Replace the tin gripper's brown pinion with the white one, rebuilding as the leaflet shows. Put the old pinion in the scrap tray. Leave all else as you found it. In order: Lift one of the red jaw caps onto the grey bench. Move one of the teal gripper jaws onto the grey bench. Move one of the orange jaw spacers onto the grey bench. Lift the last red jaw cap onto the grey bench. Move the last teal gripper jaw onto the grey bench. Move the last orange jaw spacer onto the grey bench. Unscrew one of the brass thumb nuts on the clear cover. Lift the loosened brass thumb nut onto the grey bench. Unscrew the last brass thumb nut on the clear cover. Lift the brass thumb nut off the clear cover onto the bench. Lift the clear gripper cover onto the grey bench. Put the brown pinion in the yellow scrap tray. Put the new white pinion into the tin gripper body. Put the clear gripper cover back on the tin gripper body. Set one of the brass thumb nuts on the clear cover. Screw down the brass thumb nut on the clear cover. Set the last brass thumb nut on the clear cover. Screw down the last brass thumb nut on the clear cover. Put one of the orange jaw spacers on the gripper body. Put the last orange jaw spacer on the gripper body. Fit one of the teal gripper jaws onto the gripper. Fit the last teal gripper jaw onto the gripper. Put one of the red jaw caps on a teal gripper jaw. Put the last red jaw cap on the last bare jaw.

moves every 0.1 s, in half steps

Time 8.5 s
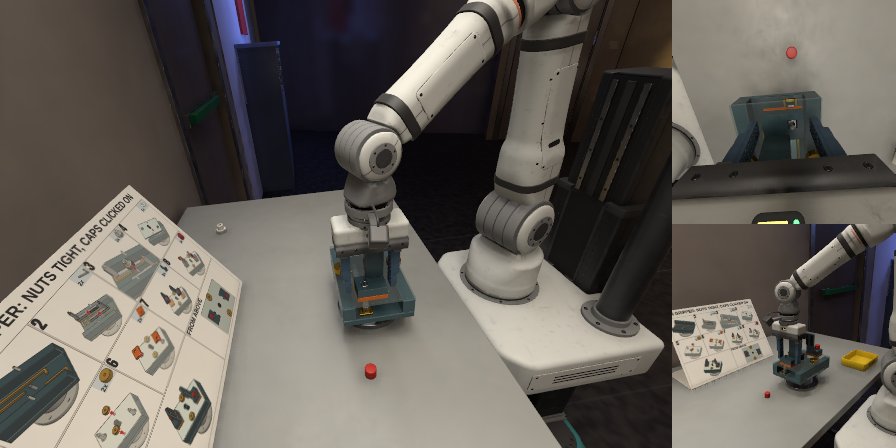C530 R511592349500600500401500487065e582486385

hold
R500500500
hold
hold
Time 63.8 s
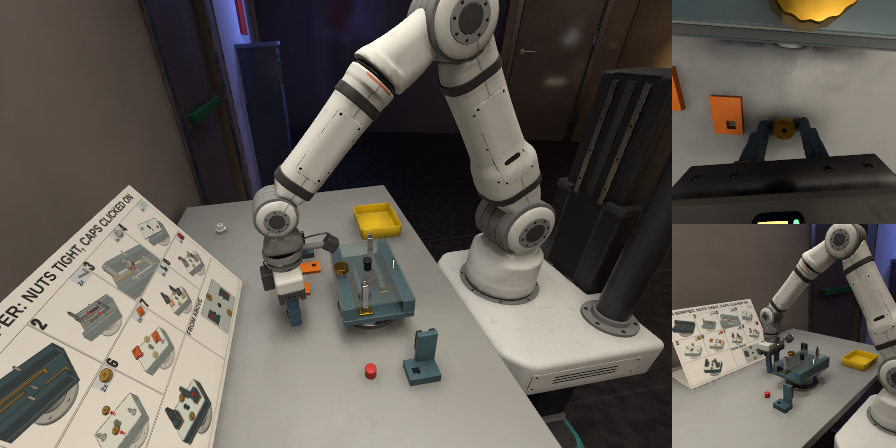C530 R474617360500600500528500404039e541498376

hold
R500498500
hold
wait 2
R500476500
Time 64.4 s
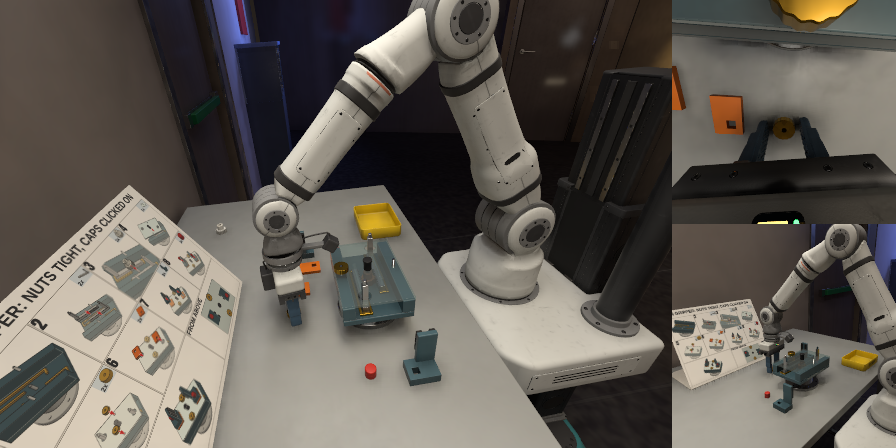C530 R474617360500600500528500404039e541498376

R500450500500506500500
R504434501500542500500
R508430502500580500500
R512430501500602500500
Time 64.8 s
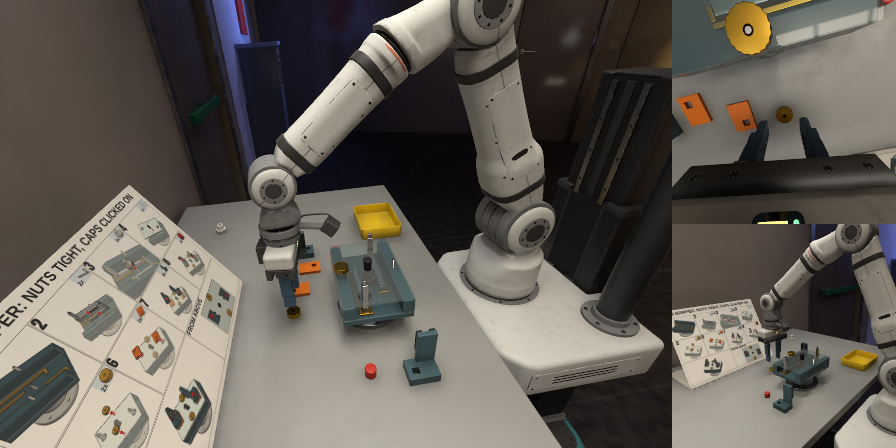C530 R475603360499600500489500401039e549494378

R520430502501610498500
R528434504501614498500
R536438504502616499500
R546444505502616501500
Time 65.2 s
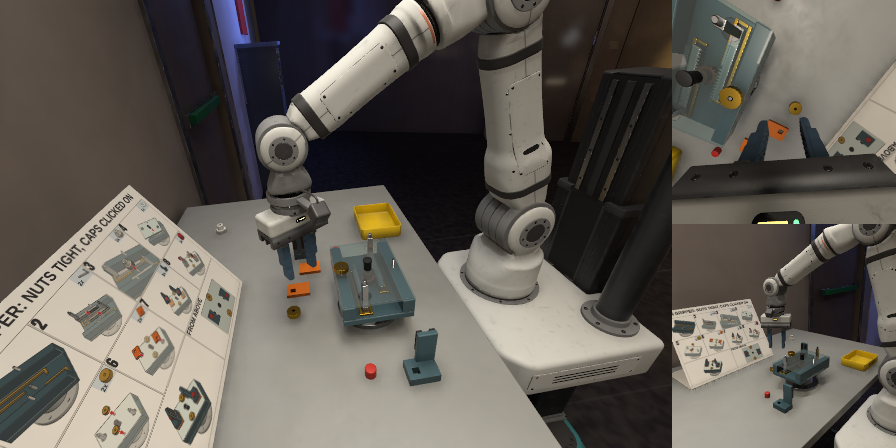C530 R482589361500600500418500443039e560490380

R552452507500618500500
R560466509500618500500
R562478510501618498500
R554490508501616498500
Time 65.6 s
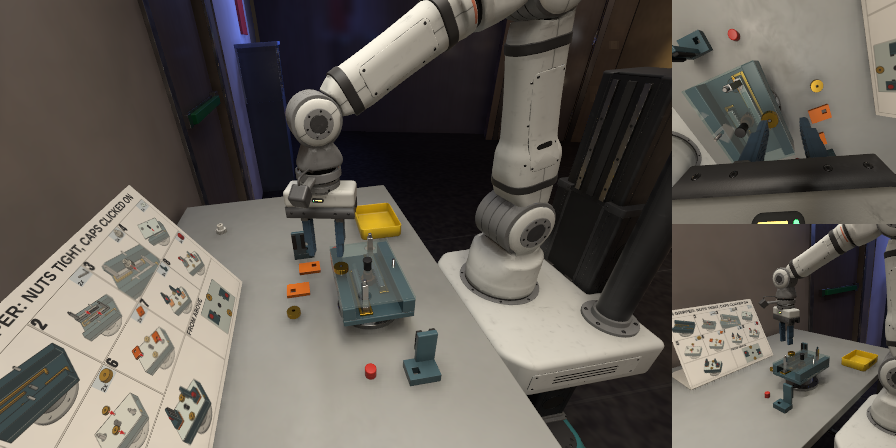C530 R494582363500600500404500526039e574487384

R540504506500612500500
R522526502500608500500
R510542501500596500500
R504548501501560498500
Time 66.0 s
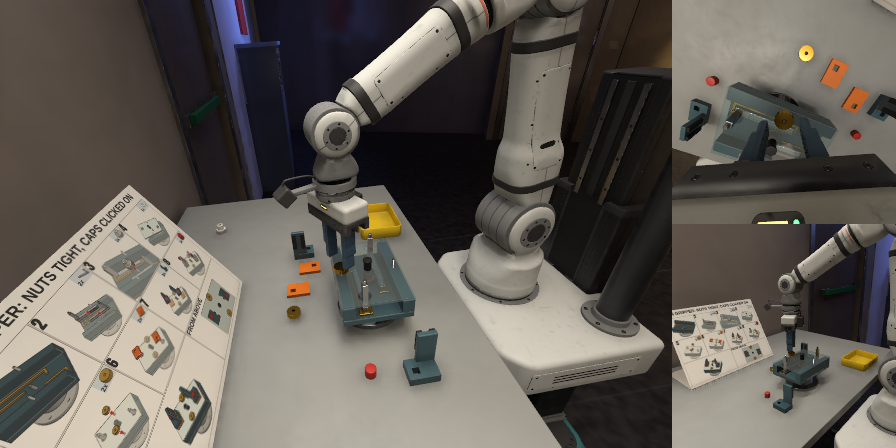C530 R499589363500600500446500584039e578486385

R502542501
R500526500500504500500
hold
hold
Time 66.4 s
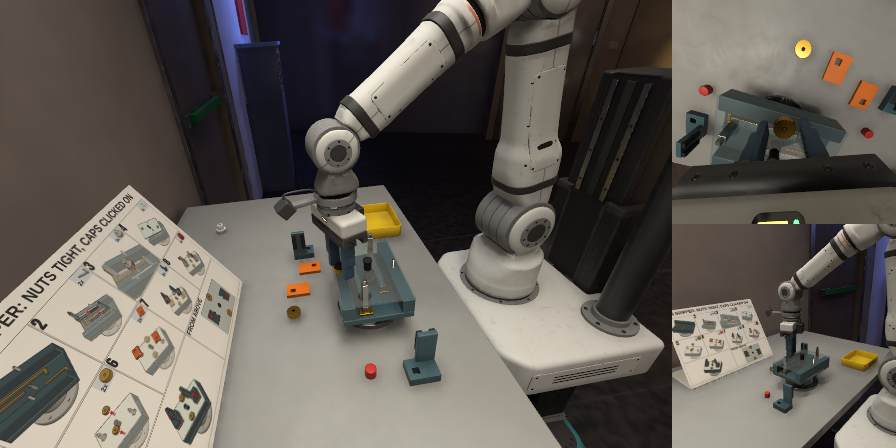C530 R499593363500600500450500587039e575487384

hold
R500500500500500500461
hold
hold
hold
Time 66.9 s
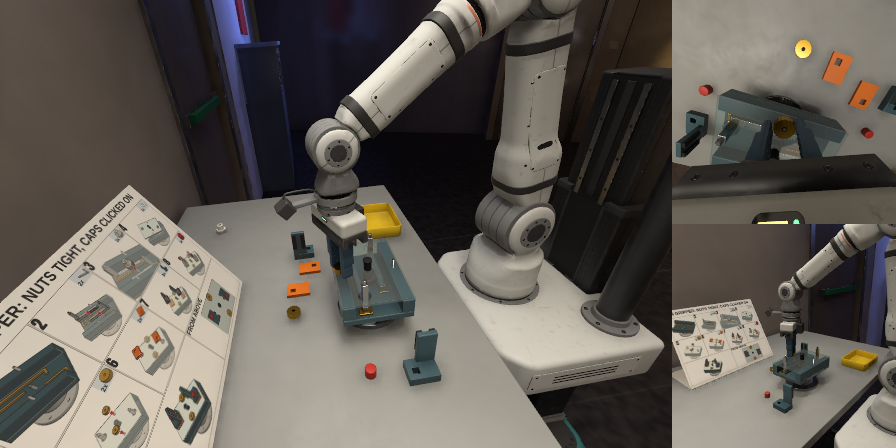C530 R499593363500600500450500587027e575487384

hold
hold
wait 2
R500500500500450500500
R500500500500400500500
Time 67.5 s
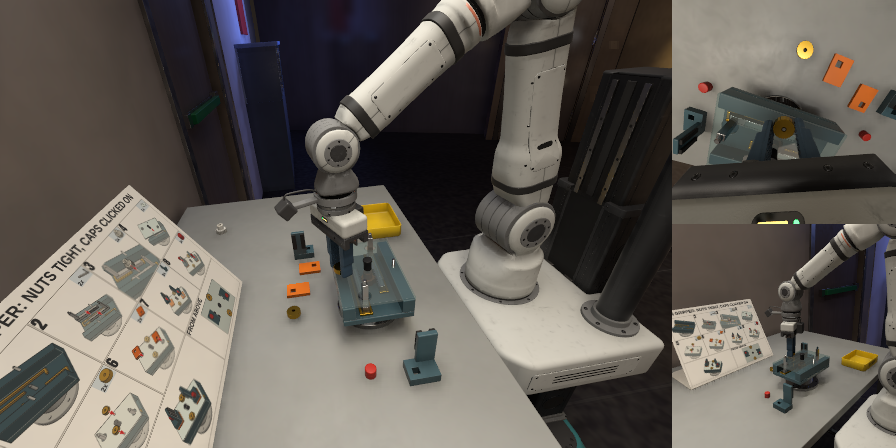C530 R499593363500600500439500579026e575487384

R500500500500382500500
R500500500500382500500
R500500500498380499500
R500500500498380499500
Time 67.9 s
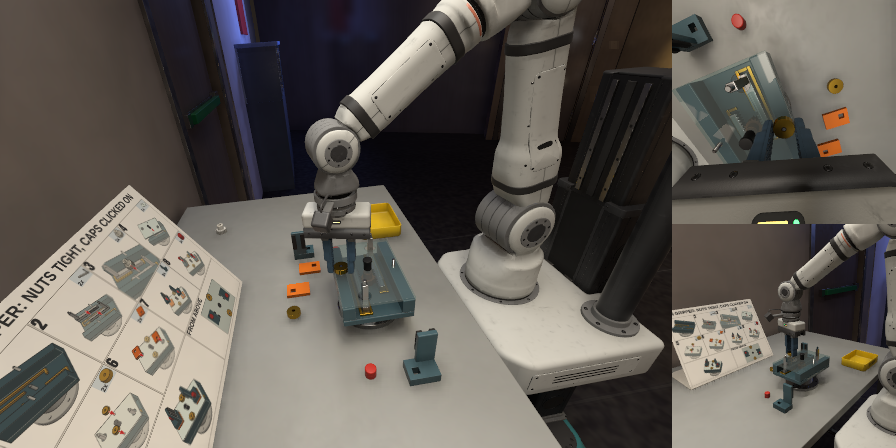C530 R499593363500600500400500503026e575487384

R500500500498382499500
R500500500500382500500
R500500500500380500500
R500500500498380499500
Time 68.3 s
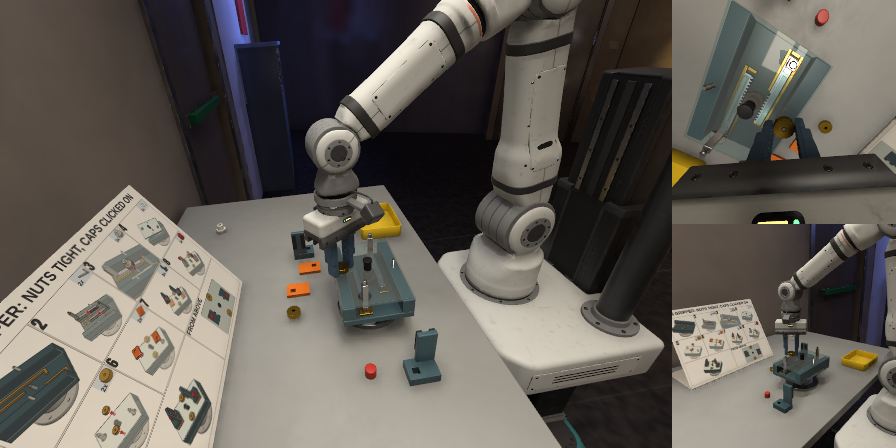C530 R499593363500600500435500424026e575487384

R500500500498380499500
R500500500498380499500
R500500500498380501500
R500500500498382501500
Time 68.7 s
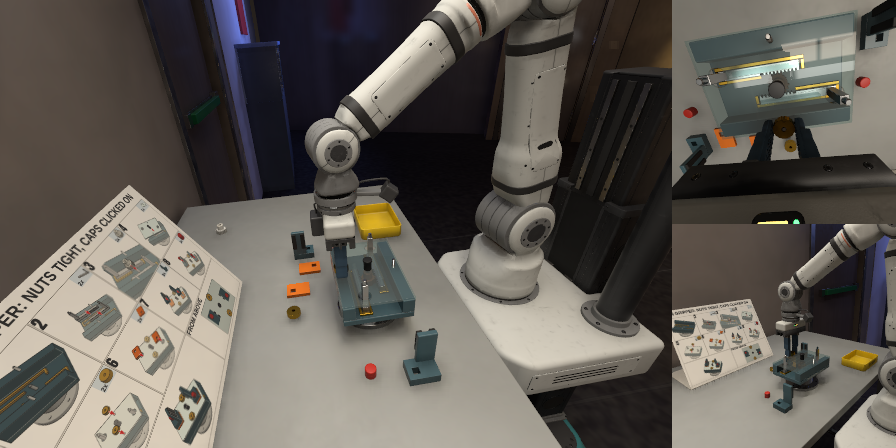C530 R499593363500600500518500402026e575486384

R500500500498382499500
R500498500500380500500
R500498500500380500500
R500498500498380499500
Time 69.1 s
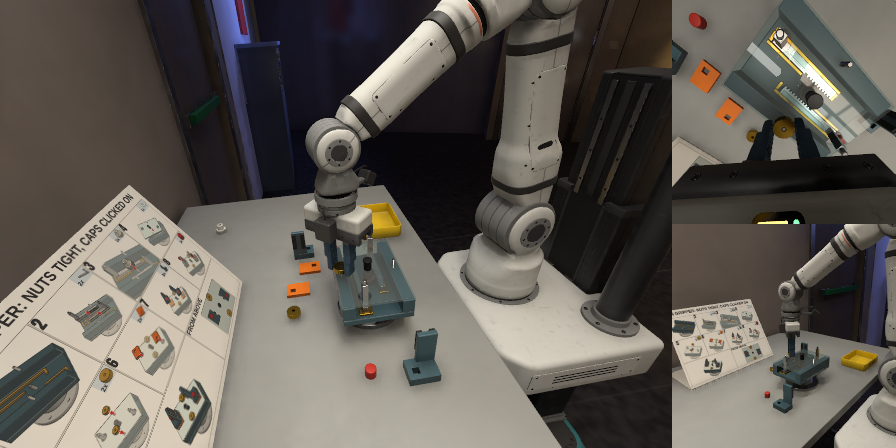C530 R499593363500600500587500451026e575486384

R500498500498380499500
R500500500500382500500
R500500500500382500500
R500500500500380500500
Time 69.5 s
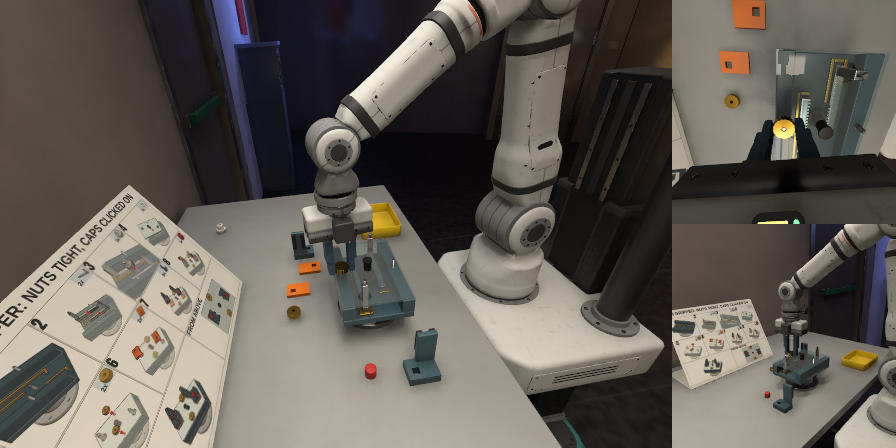C530 R499593363500600500593500536026e575486384

R500498500500380500500
R500498500500380500500
R500498500498380499500
R502498501498390499514
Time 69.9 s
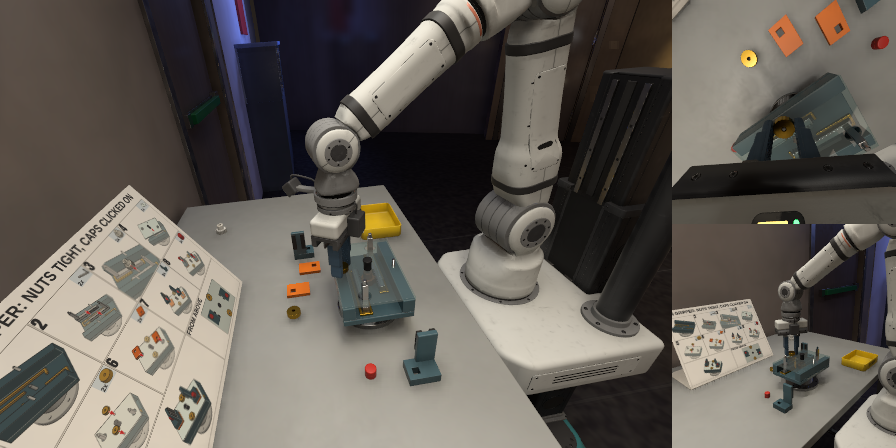C530 R499593363500600500530500595026e575487384

R502498501498430499513
hold
R500500500500496500500
hold
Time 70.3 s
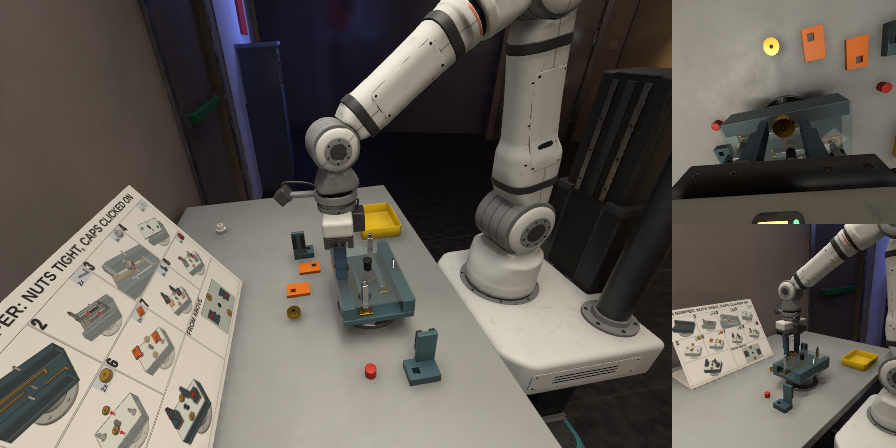C530 R499593363500600500499500600039e575486384

hold
hold
R500500500500550500500
R498500499500598500500
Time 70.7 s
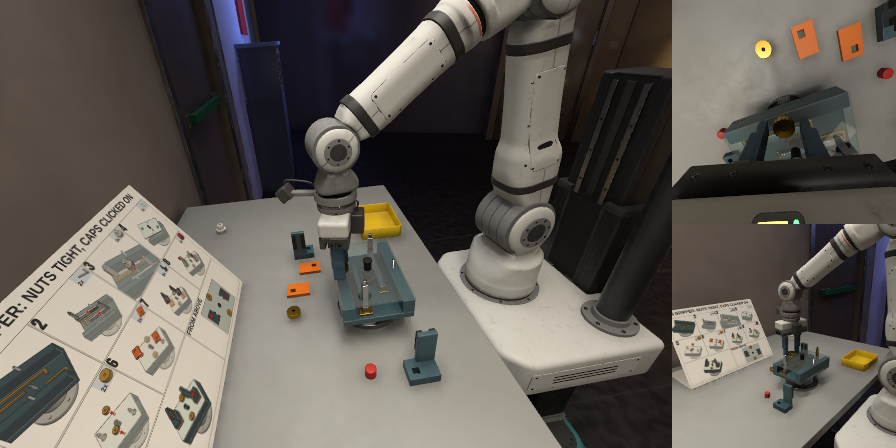C530 R499593363500600500524500597039e575486384

R498500499500618500500
R500500500502618501500
R502500501502620501500
R500498500500620500500
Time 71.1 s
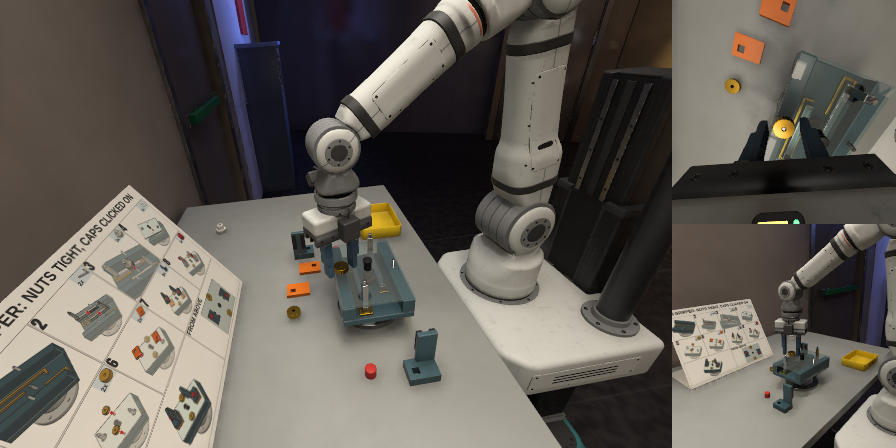C530 R499593363500600500590500543039e575486384

R500498500500618500500
R500500500500618500500
R500500500500620500500
R500500500501620498500
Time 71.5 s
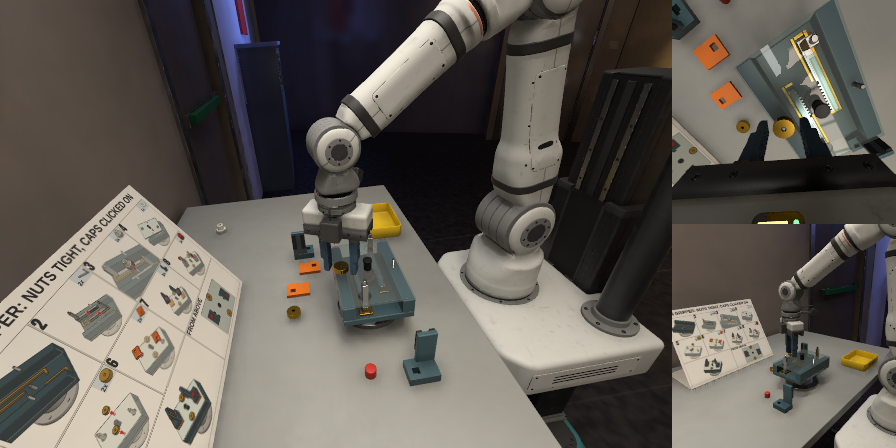C530 R499593363500600500591500458039e575486384

R500500500501618498500
R500500500502618501500
R500500500502620501500
R500500500500620500500
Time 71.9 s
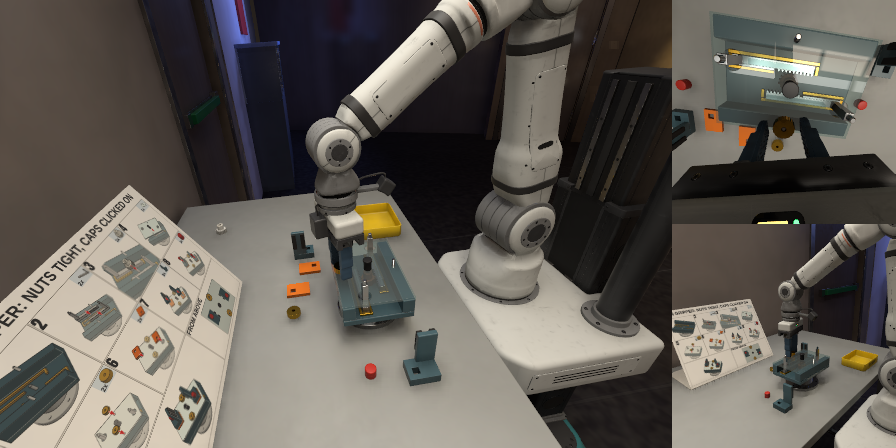C530 R499593363500600500525500403039e575486384

R500500500500618500500
R500500500500618500500
R500498500500620500500
R500500500500620500500
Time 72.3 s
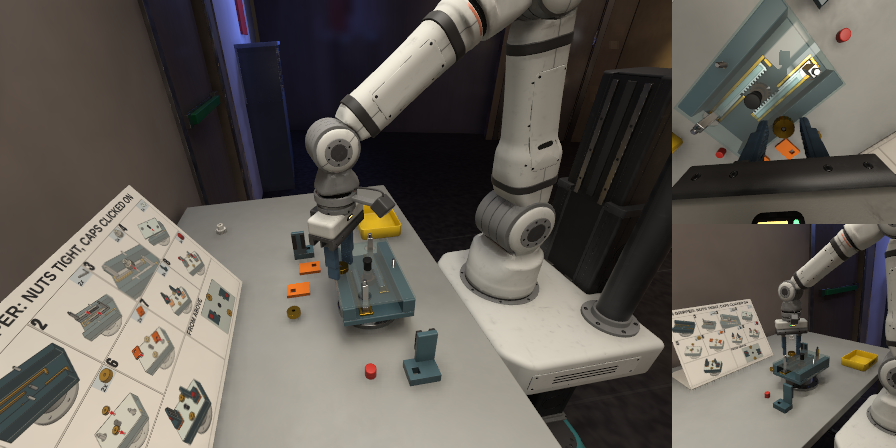C530 R499593363500600500441500420039e575486384

R500500500500620500500
R500500500500618500500
R500500500500618500500
R500500500500612500460
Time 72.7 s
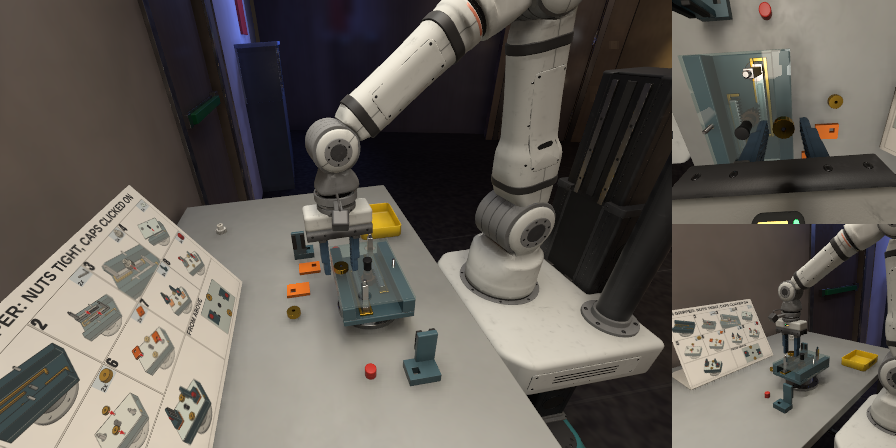C530 R499593363500600500400500494039e575486384

R500500500500570500500
R500498500500526500500
hold
hold
hold
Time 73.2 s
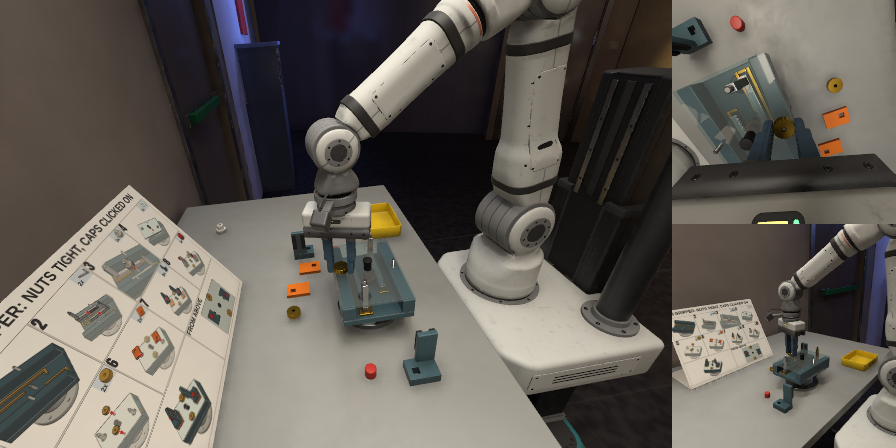C530 R499593363500600500401500516026e575487384

R500498500500490500500
R500498500500450500500
R500498500500406500500
R500498500500386500500
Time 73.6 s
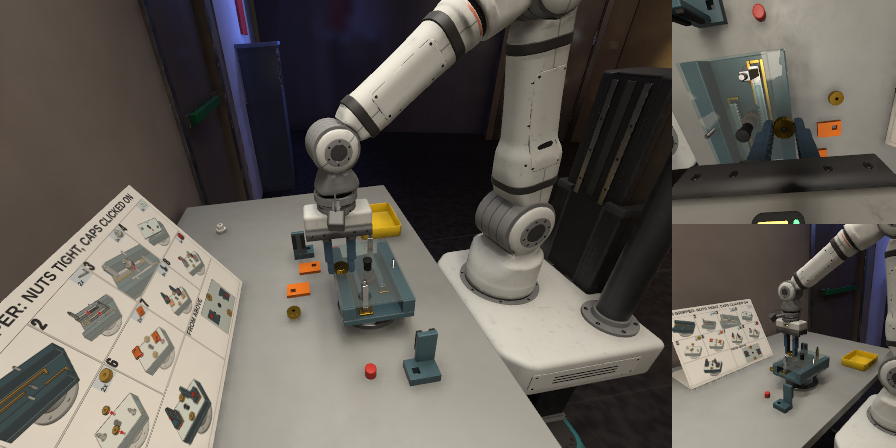C530 R499593363500600500402500480026e575486384

R500498500500382500500
R500498500498380499500
R500498500498380499500
R500498500500382500500
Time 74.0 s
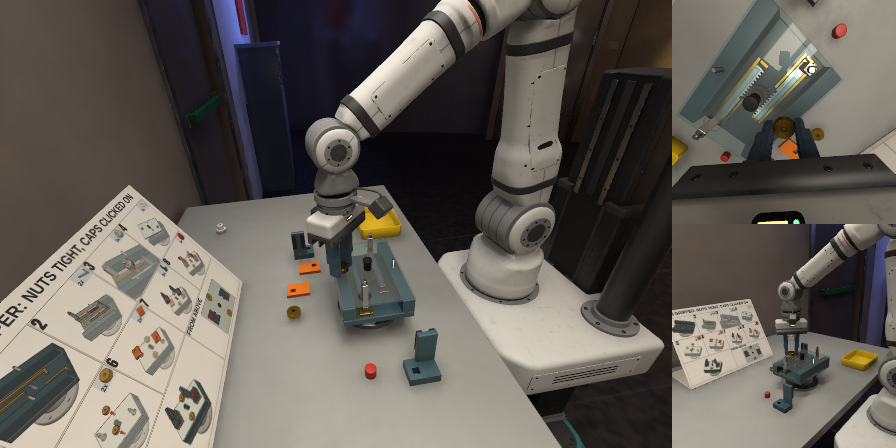C530 R499593363500600500453500411026e575486384

R500498500500382500500
R500498500498380499500
R500498500498380499500
R500498500498382499500
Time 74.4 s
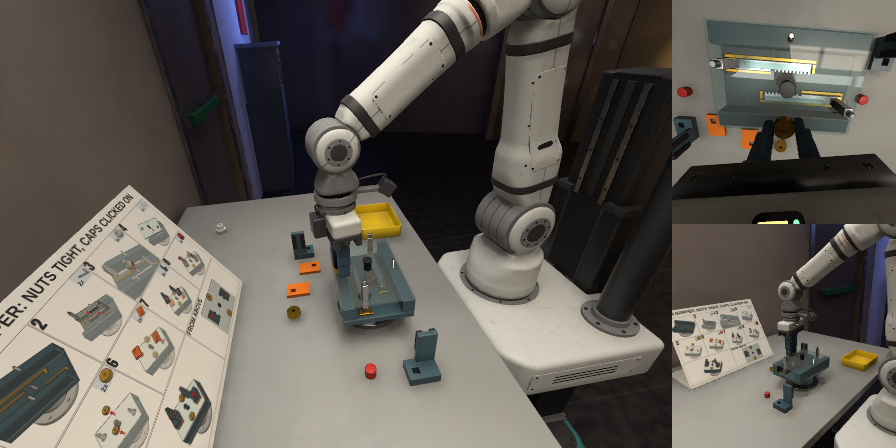C530 R499593363500600500539500408026e575486384

R500498500498382499500
R500498500498380499500
R500498500498380499500
R500498500498380499500
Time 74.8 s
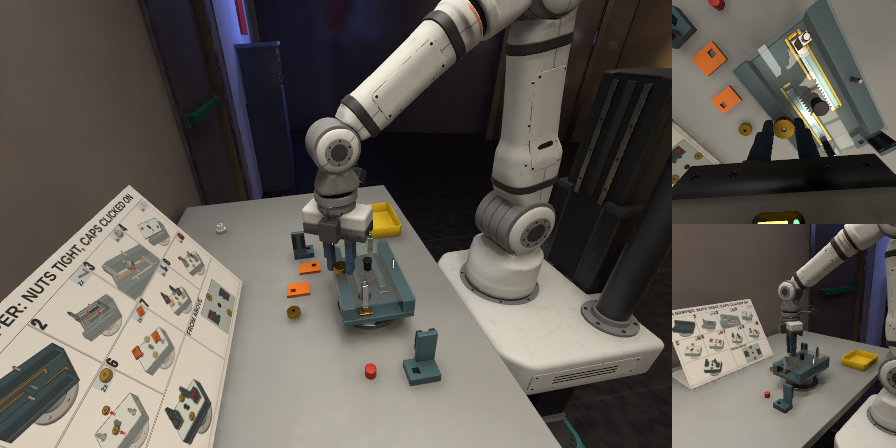C530 R499593363500600500596500472026e575486384

R500498500498382499500
R500498500498382499500
R500498500498380499500
R500498500500380500500
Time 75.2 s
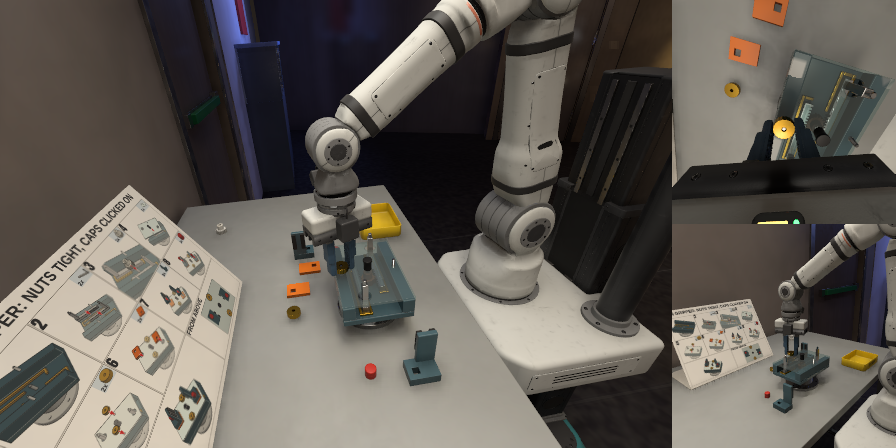C530 R499593363500600500583500556026e575486384

R500498500500380500500
R500498500500380500500
R500498500498390499514
R500498500498430499513
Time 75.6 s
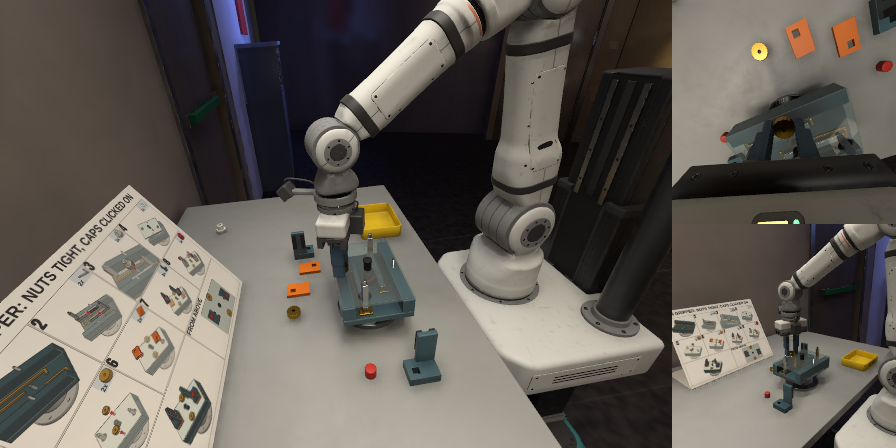C530 R499593363500600500511500599029e575486384

hold
R500500500500496500500
hold
hold
R500500500500550500500
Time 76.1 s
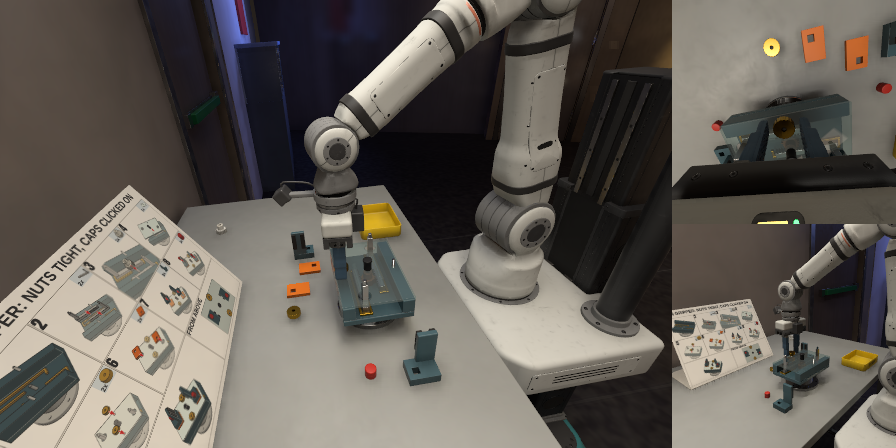C530 R499593363500600500499500600039e575487384

R502500501500598500500
R502500501502618501500
R500500500502618501500
R500500500500618500500
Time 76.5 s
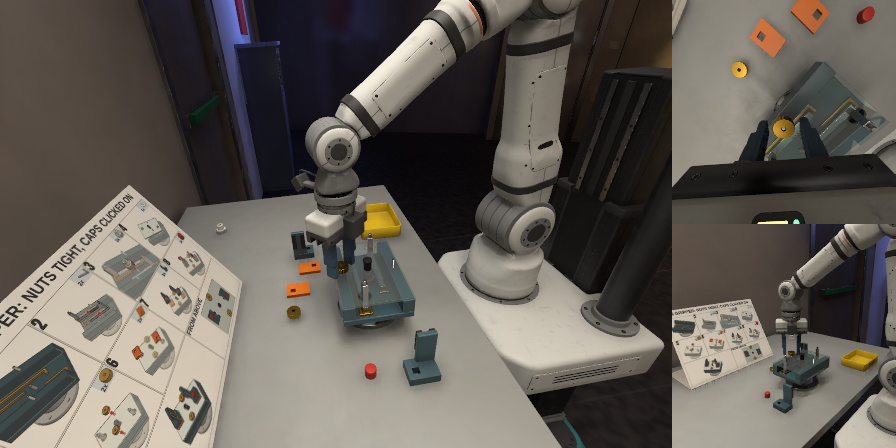C530 R499593363500600500571500571039e575486384

R500500500500620500500
R500500500500620500500
R500500500501620498500
R500498500501620498500
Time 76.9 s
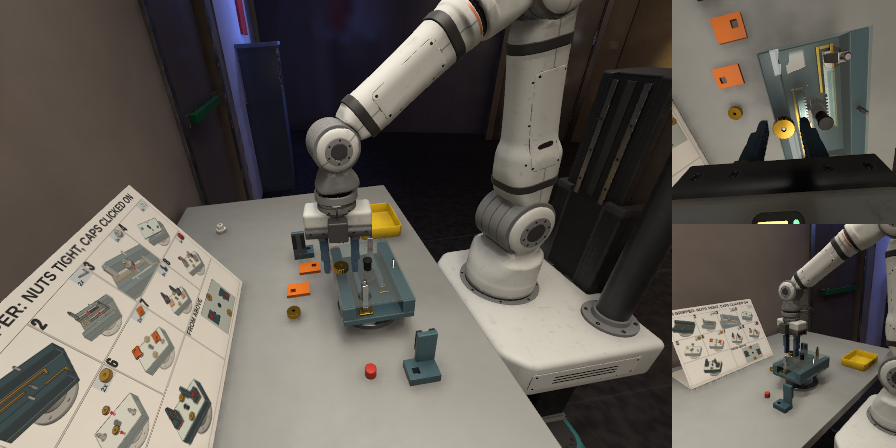C530 R499593363500600500599500489039e575486384

R500498500502618501500
R500500500502618501500
R500500500500618500500
R500500500500620500500
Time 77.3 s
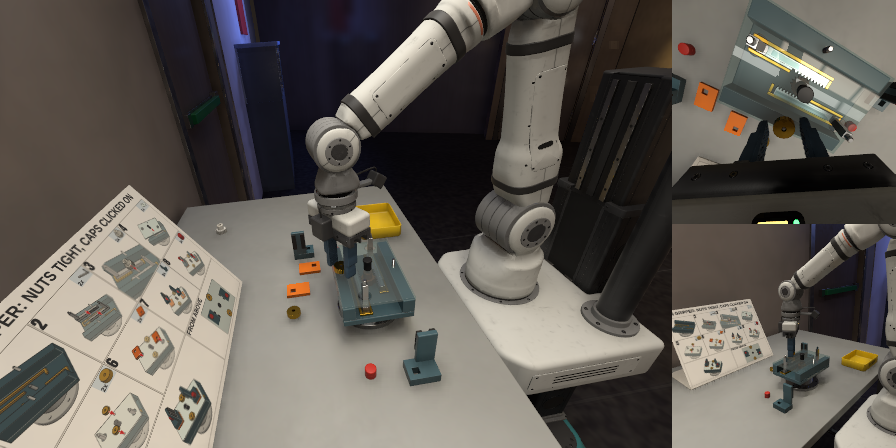C530 R499593363500600500555500417039e575486384

R500500500500620500500
R500500500500620500500
R500500500500618500500
R500500500500618500500
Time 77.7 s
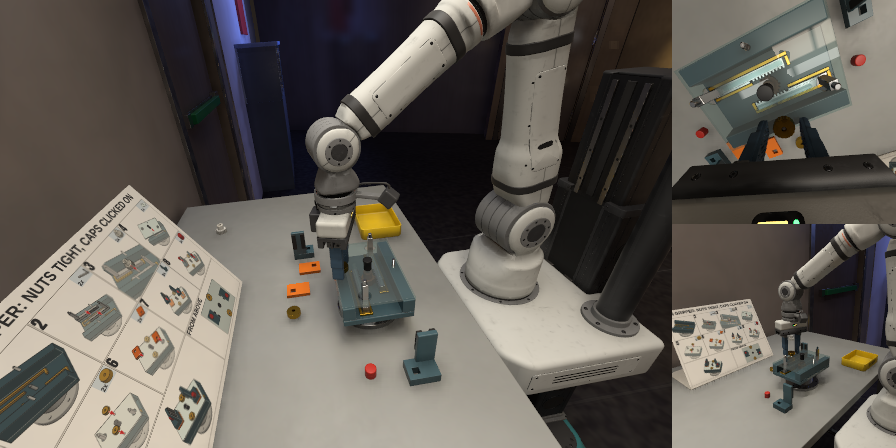C530 R499593363500600500470500405039e575486384

R500500500500620500500
R500498500500620500500
R500498500500618500500
R500500500500618500500
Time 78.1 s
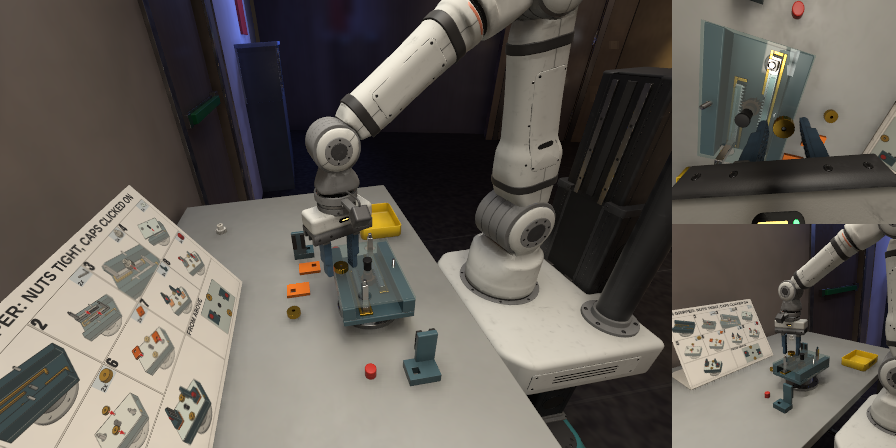C530 R499593363500600500407500463039e575486384

R500500500500612500461
R500500500500570500500
R502500501500526500500
hold
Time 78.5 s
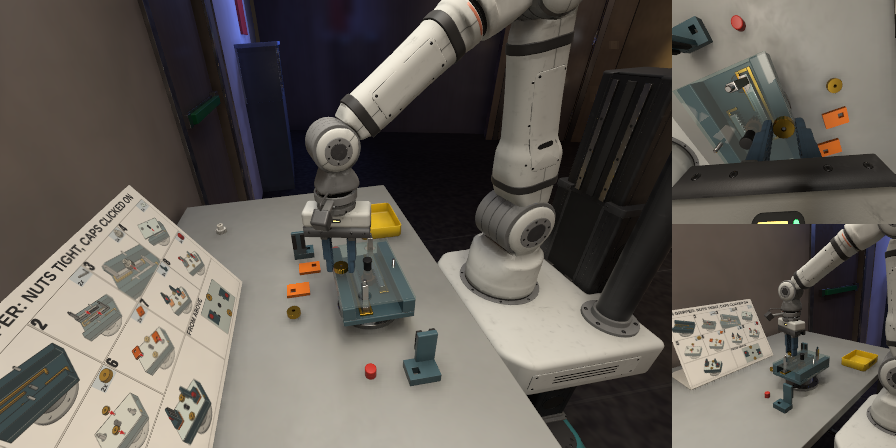C530 R499593363500600500401500515027e575486384

R500500500
hold
R500500500500490500500
R500500500500450500500
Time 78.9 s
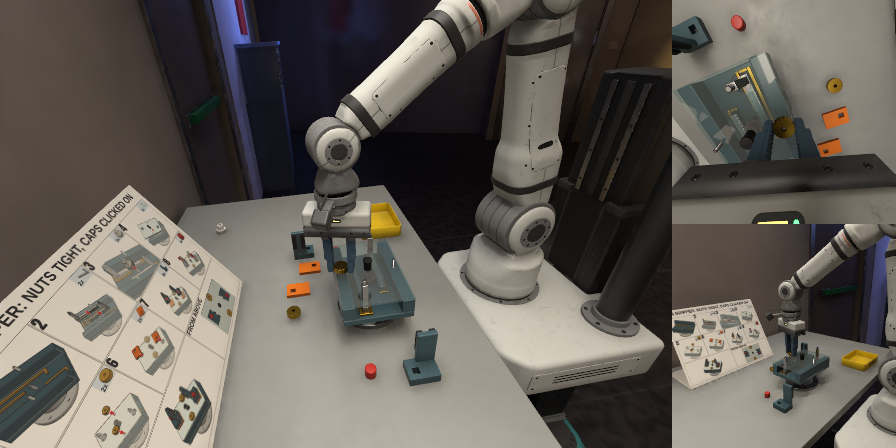C530 R499593363500600500401500513026e575486384

R500500500500406500500
R500500500500386500500
R500500500500382500500
R500500500498380499500
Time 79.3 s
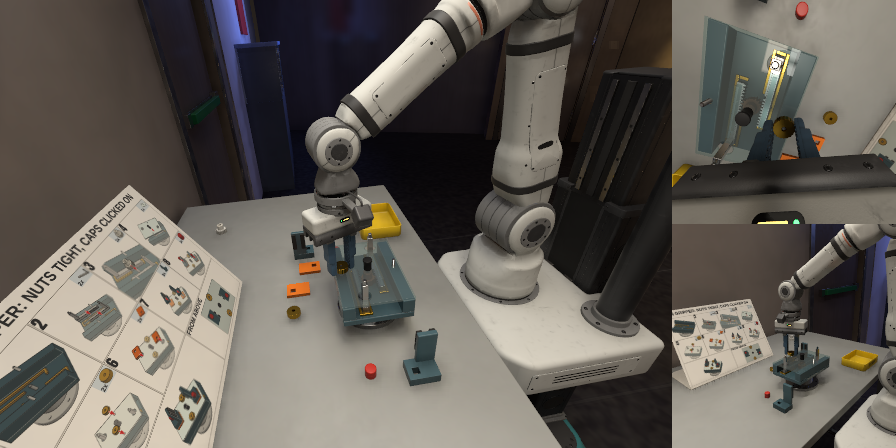C530 R499593363500600500420500440026e575486384

R500500500498380499500
R500500500500382500500
R500500500500382500500
R500500500500380500500
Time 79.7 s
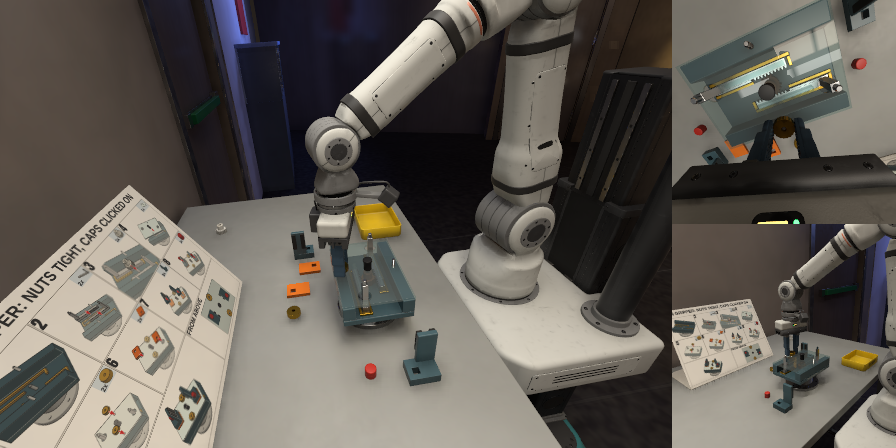C530 R499593363500600500495500400026e575486384

R500500500498380499500
R500500500498382499500
R500500500498382499500
R500500500498380499500
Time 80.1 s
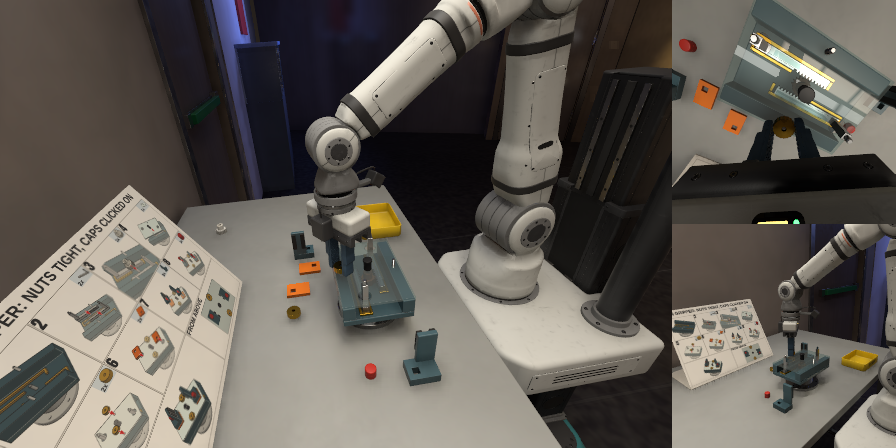C530 R499593363500600500574500433026e575486384

R500500500498380499500
R500500500498380499500
R500500500498380499500
R500500500500382500500
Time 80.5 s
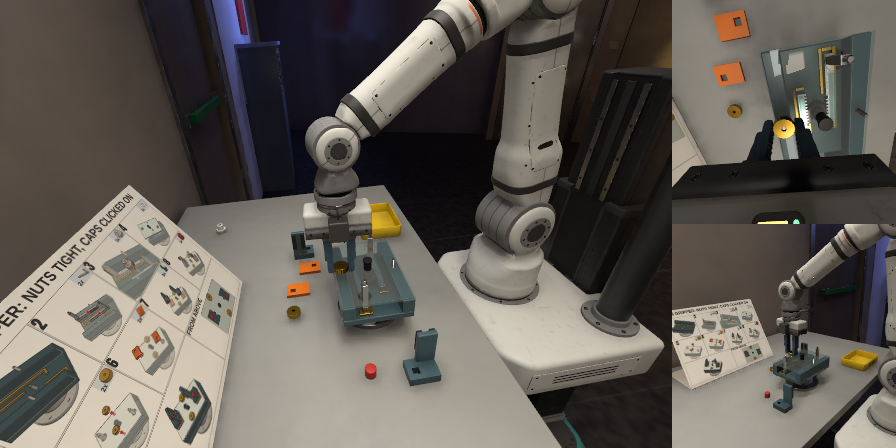C530 R499593363500600500599500516026e575486384

R500500500500382500500
R500500500498380499500
R500500500498380499500
R500500500500380500500
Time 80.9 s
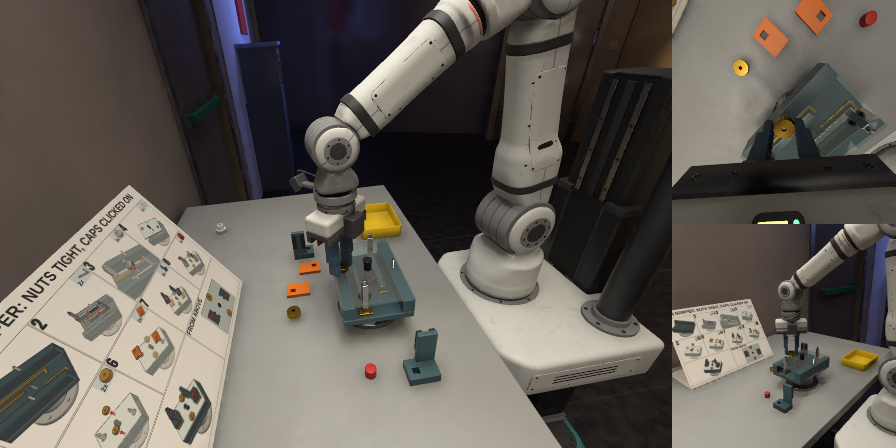C530 R499593363500600500550500586026e575486384

R500500500499390502514
R500500500498430499513
hold
R500500500500496500500
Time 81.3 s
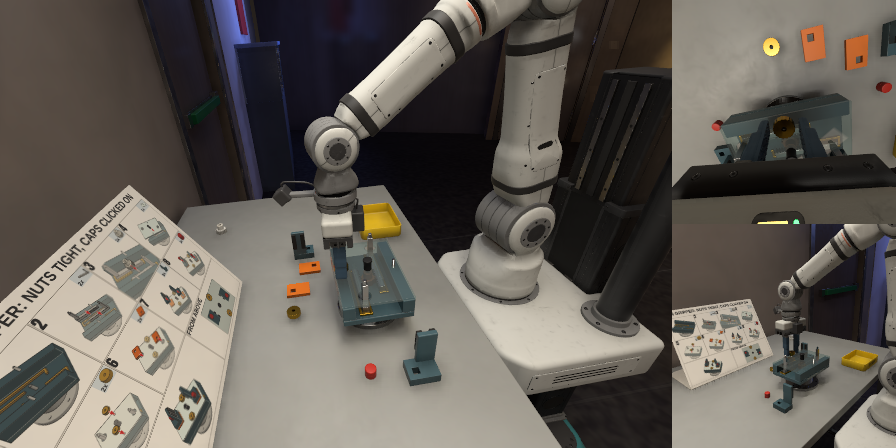C530 R499593363501600500500500600039e575487384

hold
hold
hold
R500500500500550500500
